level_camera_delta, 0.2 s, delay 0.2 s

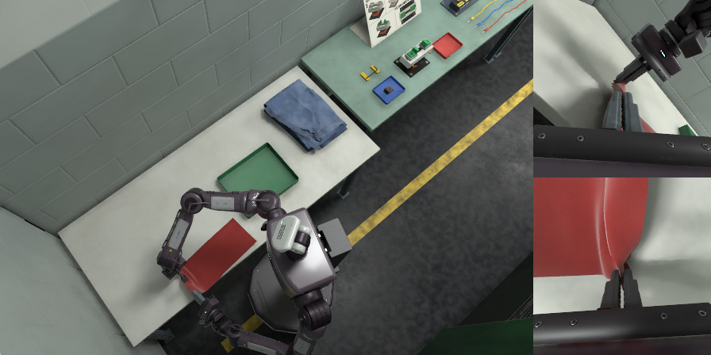R -402 2152 354, 0 100 -1, -66 -1 -75, 4. L -311 2115 242, -70 17 69, 43 -67 60, 2. Base. Camera 2206, 1 93 36, 100 -1 0

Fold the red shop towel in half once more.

R509478511500501500496 L511476511485504515498 B500500500
